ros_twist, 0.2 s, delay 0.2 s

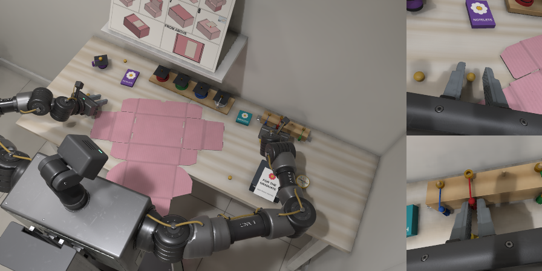R 695 -430 818, 77 -1 -64, -2 -100 0, 11. L 546 294 817, 77 -22 -60, -27 -96 0, 28. Camera -146 -412 2138, 46 16 -87, 38 -93 3

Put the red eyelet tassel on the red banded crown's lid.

right_twist: {linear: {x: -0.039, y: 0.104, z: 0.083}, angular: {x: 0.00, y: 0.00, z: 0.00}}
right_gripper: {position: 0.000}
left_twist: {linear: {x: 0.000, y: 0.000, z: 0.000}, angular: {x: 0.00, y: 0.00, z: 0.00}}
left_gripper: {position: 0.028}
